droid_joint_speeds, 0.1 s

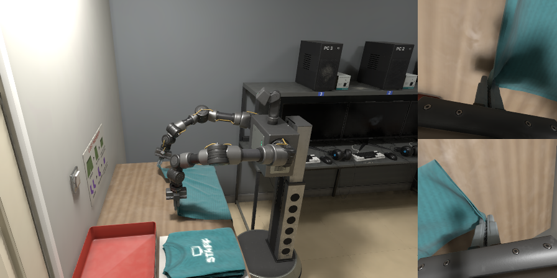R joints 99 17 -127 59 -49 9 -132, 749 -255 89, 37 1 -93, 93 2 37, 3. L joints 101 14 -127 67 -61 23 -124, 640 223 69, 0 0 -100, -100 -2 0, 3. Torso joints 700. Base. Camera 660 1500 1025, -14 -91 -39, -99 14 2

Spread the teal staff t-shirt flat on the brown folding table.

[0.02, 0.03, 0.02, 0.08, -0.01, -0.05, 0.03, 1.00, 0.02, 0.03, 0.02, 0.06, 0.00, -0.03, 0.03, 1.00, 0.000, 0.275, 0.000, 0.01]
